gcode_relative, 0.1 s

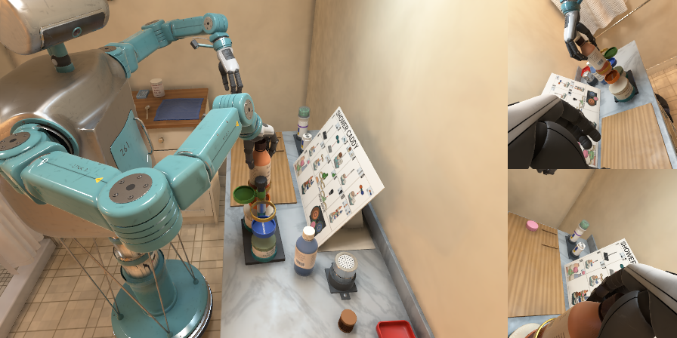R 481 -67 293, -2 0 -100, 67 74 -1, 49, tips 14 14 124, 21 78 126, 4 78 125. L 402 299 321, 0 0 -100, -50 87 1, 37, tips 15 -21 125, 21 -73 126, 4 -73 126. Base. Camera 448 -691 787, 2 76 -65, 100 -5 -3

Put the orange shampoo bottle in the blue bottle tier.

T1 G91 G1 X0.6 Y0.1 Z-1.5 A0.0 B0.0 C0.0 S34.3
T2 G91 G1 X0.0 Y0.0 Z0.0 A0.0 B0.0 C0.0 S37.3
